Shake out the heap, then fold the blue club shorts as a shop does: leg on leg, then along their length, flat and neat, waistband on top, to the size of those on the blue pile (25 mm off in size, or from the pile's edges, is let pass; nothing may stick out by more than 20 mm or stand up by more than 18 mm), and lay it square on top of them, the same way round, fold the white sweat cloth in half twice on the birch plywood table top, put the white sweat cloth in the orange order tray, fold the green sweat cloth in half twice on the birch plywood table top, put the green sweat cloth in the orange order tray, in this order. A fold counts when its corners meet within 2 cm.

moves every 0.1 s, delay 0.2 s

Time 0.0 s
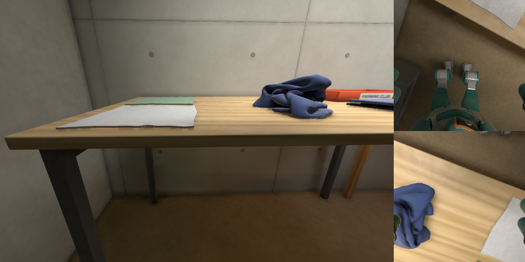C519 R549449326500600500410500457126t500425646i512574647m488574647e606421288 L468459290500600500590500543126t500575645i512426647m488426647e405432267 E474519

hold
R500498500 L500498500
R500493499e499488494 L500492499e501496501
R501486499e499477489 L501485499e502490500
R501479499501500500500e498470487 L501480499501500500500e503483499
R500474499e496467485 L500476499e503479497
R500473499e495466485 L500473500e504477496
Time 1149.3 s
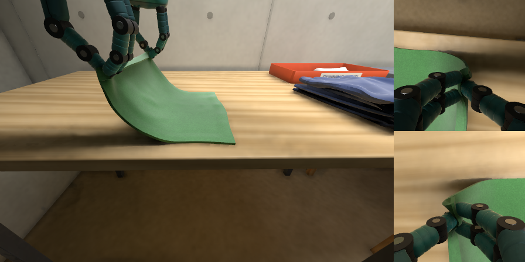C532 R470508361491598517600510498000t500490645i512503646m488501646e528454298 L470508304504600500400504495000t500510645i512495647m488495647e395444287 E500532

hold
hold
hold
hold
R504500500 L504500500
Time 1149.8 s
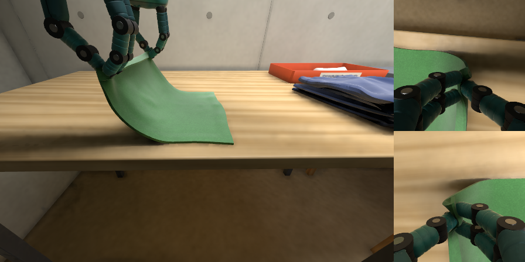C532 R469504364491598517599510497000t500490645i512503646m488501646e527450301 L468504307504600500400504496000t500510645i512495647m488495647e393440291 E500532

R507501500499500499500 L508501500
R512502500 L512502500
R515503499499500499500 L515502500
R518503500499500499500 L517503499500500501500
R518504500499499498500 L519504499
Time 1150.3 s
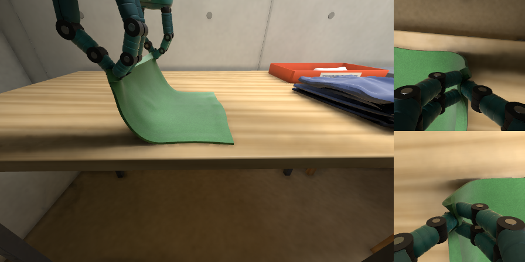C532 R473505364492598516600508497000t500490645i512503646m488501646e532450303 L473505307504600500400504496000t500510645i512495647m488495647e397441294 E500532

R518504500 L519504500500499501500
R518505500499500499500 L518505500500499502500
R518507500498500499500 L518507499
R517509500498499499500 L518508499
R516509500498499499500 L518509500500499501500
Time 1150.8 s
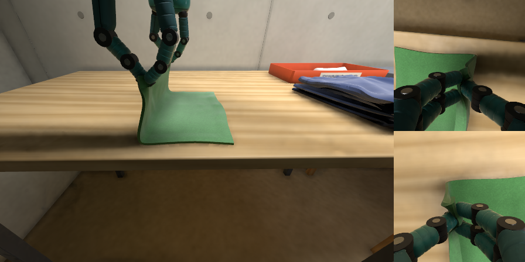C532 R483508363495599514600506498000t500490645i512503646m488501646e542451305 L483508307501600500400501495000t500510645i512495647m488495647e408442300 E500532

R516510501498499499500 L517510500
R516511501498499499500 L516511499e518503506
R514512500498500499500 L515512500
R513513499498500499500 L514514499
R512515500498499499500 L513515499
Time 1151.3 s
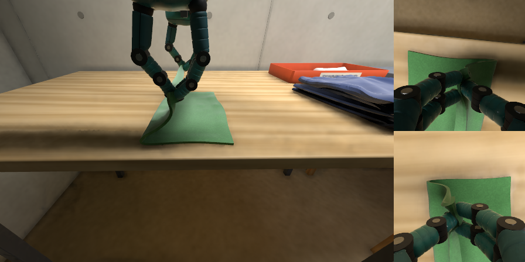C532 R492514363496599509600504499000t500490645i512503646m488501646e548454306 L493514307500600500400500494000t500510645i512495647m488495647e418445303 E500532

R512515500498499499500 L512515500500499500500
R511515500 L512515499
R509513500499500500500 L510514499
R507512500 L508513499
R504510500499500500500 L505510500
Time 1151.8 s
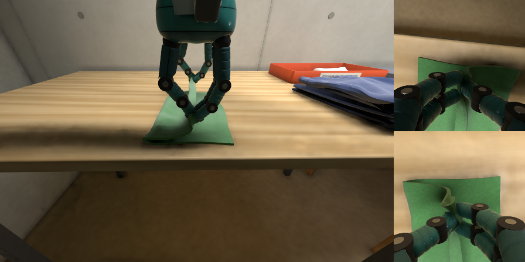C532 R498522363497600507600503499000t500490645i512503646m488501646e553458307 L499522306500600500400500494000t500510645i512495647m488495647e425450306 E500532

R503507500 L503507500
L502504500
hold
hold
hold
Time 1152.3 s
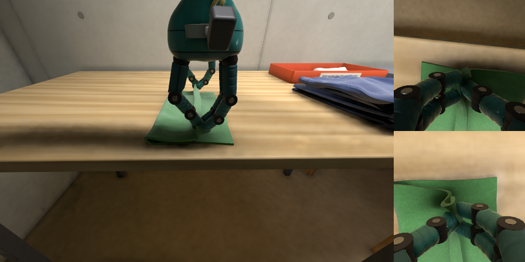C532 R499525363497600506600503499000t500490645i512503646m488501646e554460307 L501525306500600500400500494000t500510645i512495647m488495647e427453306 E500532

R501502500 L501501499
R502503500499499500500 L502502499500499500500
R503504499 L504503500
R504504499 L505503500
R505505500500499500500 L506504499500499500500
R505504500 L506504499
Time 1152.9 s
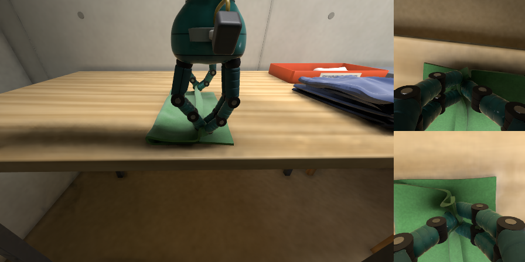C532 R501526363497600505600503500000t500490645i512503646m488501646e555461307 L502526306500600500400500493000t500510645i512495647m488495647e429454306 E500532

R505504499500499501500 L505504500500499500500
R505504499 L505503499
R505504499 L506503499500499500500
R506504499 L506503499
R505503499500499500500 L505503499
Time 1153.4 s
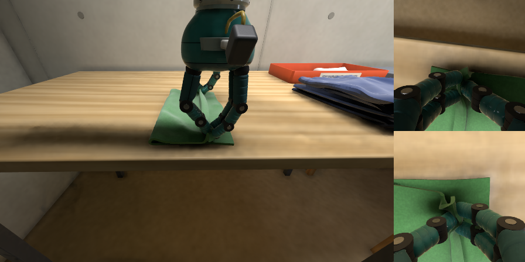C532 R504529362496600505600504502000t500490645i512503646m488501646e558462307 L505528306500600500400500491000t500510645i512495647m488495647e432455307 E500532

R503502499 L504502499
R501501500
hold
R500500500
hold
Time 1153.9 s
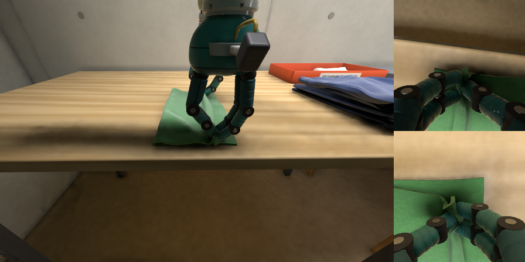C532 R505530362496600505600504502000t500490645i512503646m488501646e560462307 L507529305500600500400500491000t500510645i512495647m488495647e434456307 E500532

hold
R500498500 L500499500
R500497500 L500497501
R499495501 L499495501
R499494501500500499500 L499494501e499493500
R499493501501501499500 L499493501
R499493500 L499493500
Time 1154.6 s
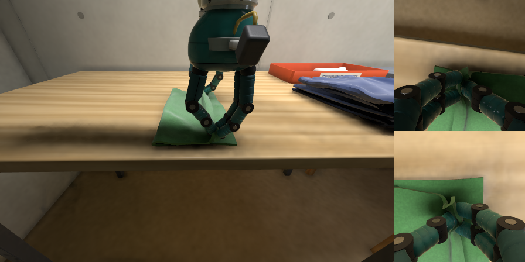C532 R505528362497600505600503502000t500490645i512503646m488501646e559461307 L506527306500600500400500491000t500510645i512495647m488495647e433454307 E500532

R499491501 L499491500
R499491501 L499491500
R499491500 L500491501
R500491500 L500492501
R501493501 L501495500
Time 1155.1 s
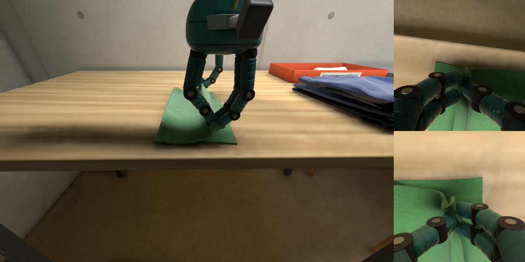C532 R504522362497600506600503501000t500490645i512503646m488501646e559458307 L506522306500600500400500491000t500510645i512495647m488495647e432451307 E500532

R502497501 L502497500
R504500500 L504500500
R507502500 L506503500
R506505500 L505505499
R504507500 L504506500
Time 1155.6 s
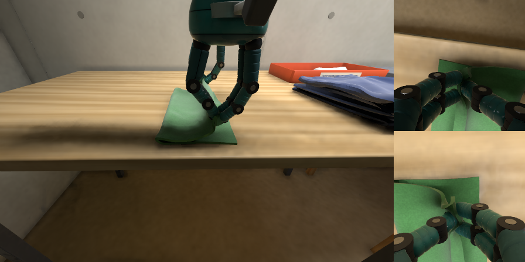C532 R506521363497600506600503501000t500490645i512503646m488501646e561458307 L508521306500600500400500491000t500510645i512495647m488495647e434451307 E500532

R503508500 L503507500
R502508500 L503508500
R502508500 L502508500
R502507500 L502508500
R502506500 L501507499
